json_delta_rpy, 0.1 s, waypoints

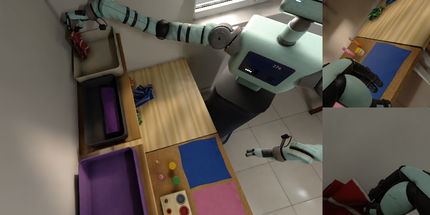R 456 -811 511, 52 -44 -73, 56 -47 69, 0, tips 13 27 104, 19 39 104, 3 40 106. L 357 198 142, 0 0 -100, -58 82 0, 24, tips 12 -21 105, 18 -58 106, 3 -58 106. Base. Camera 669 -94 955, -28 -29 -92, -59 80 -7

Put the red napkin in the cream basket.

{"right": {"position": {"x": -4.5, "y": 3.9, "z": -13.2}, "rotation": {"roll": 0.6, "pitch": 0.9, "yaw": 0.0}, "grip": 0.01, "thumb": {"thumb_x": 0.2, "thumb_y": 10.6, "thumb_z": -3.0}, "index": {"index_x": -1.8, "index_y": -5.2, "index_z": -2.4}, "middle": {"middle_x": 0.3, "middle_y": -3.8, "middle_z": -2.0}}, "left": {"position": {"x": 0.3, "y": 0.8, "z": -0.6}, "rotation": {"roll": 0.0, "pitch": -0.3, "yaw": 0.2}, "thumb": {"thumb_x": -0.1, "thumb_y": 0.2, "thumb_z": 0.0}, "index": {"index_x": -0.1, "index_y": 0.1, "index_z": 0.1}, "middle": {"middle_x": 0.1, "middle_y": 0.7, "middle_z": 0.0}}, "base": {"forward": 0.1, "left": 0.0, "turn_left": 0.0}}
